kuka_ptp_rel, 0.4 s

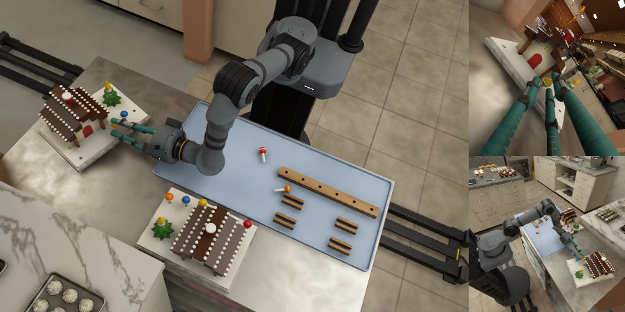R joints -8 19 61 105 -127 95 -133, 571 -338 59, 1 -99 -15, 1 -15 99, 32. Torso joints 654. Base. Camera 1061 177 1008, -50 -16 -85, -43 90 8

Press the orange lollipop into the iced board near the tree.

PTP_REL {A1 -2.33, A2 -0.93, A3 -2.30, A4 1.83, A5 2.84, A6 0.98, A7 -0.98}
